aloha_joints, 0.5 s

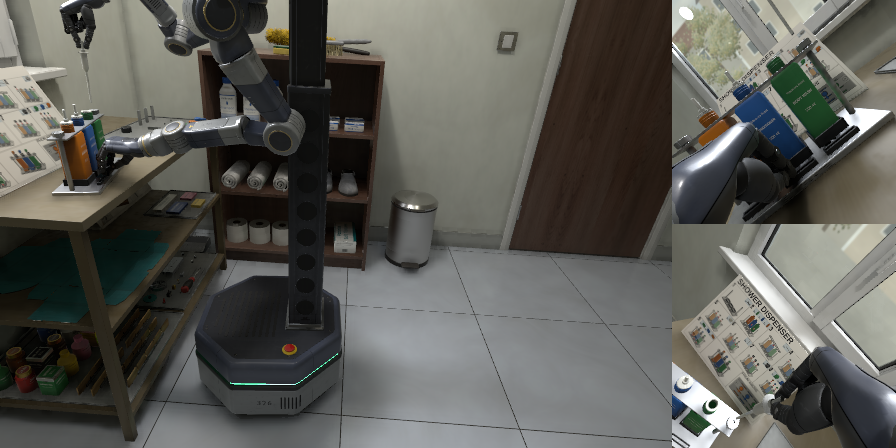R joints 28 77 -54 104 50 -98 40, 518 -86 1103, 8 2 -100, 96 26 8, 0, tips 15 35 125, 17 51 125, 6 44 68, -10 41 60, -22 40 55. L joints 29 -28 -44 98 -86 -14 70, 438 51 790, 58 -2 -82, -82 2 -58, 0, tips 11 -48 121, 21 -48 125, 4 -53 127, -12 -47 121, -28 -49 110. Torso joints 577. Base. Camera -144 1173 1199, -5 -89 -45, -100 3 5
[0.513, -0.495, -0.771, 1.712, -1.501, -0.253, 1.224, 0.00, 0.011, -0.048, 0.121, 0.021, -0.048, 0.125, 0.004, -0.053, 0.127, -0.012, -0.047, 0.121, -0.028, -0.049, 0.110, 0.489, 1.337, -0.944, 1.807, 0.877, -1.714, 0.699, 0.00, 0.015, 0.035, 0.125, 0.017, 0.051, 0.125, 0.006, 0.044, 0.068, -0.010, 0.041, 0.060, -0.022, 0.040, 0.055, 0.577, 0.000, 0.000, 0.000]

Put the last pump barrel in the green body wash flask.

[0.513, -0.495, -0.770, 1.705, -1.503, -0.253, 1.229, 0.00, 0.016, -0.047, 0.122, 0.021, -0.043, 0.124, 0.004, -0.047, 0.124, -0.012, -0.047, 0.121, -0.028, -0.049, 0.110, 0.361, 1.368, -0.936, 1.734, 0.923, -1.662, 0.635, 0.00, 0.017, 0.042, 0.123, 0.017, 0.048, 0.124, 0.006, 0.044, 0.068, -0.010, 0.041, 0.060, -0.021, 0.040, 0.055, 0.577, 0.000, 0.000, 0.000]
